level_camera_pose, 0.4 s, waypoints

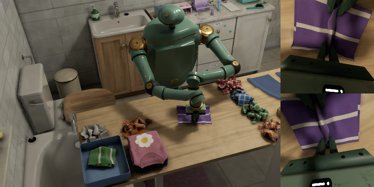R 243 1227 1283, 1 99 17, 100 0 -5, 14. L 247 1228 1384, -1 98 -18, -100 0 5, 12. Base. Camera 1243, -4 62 79, 100 7 0
R561807571501599517600500495014 L562807596499598482400500505012 B500500500

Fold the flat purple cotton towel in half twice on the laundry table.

R560808571501599517600500495009 L562808596499598482400500504006
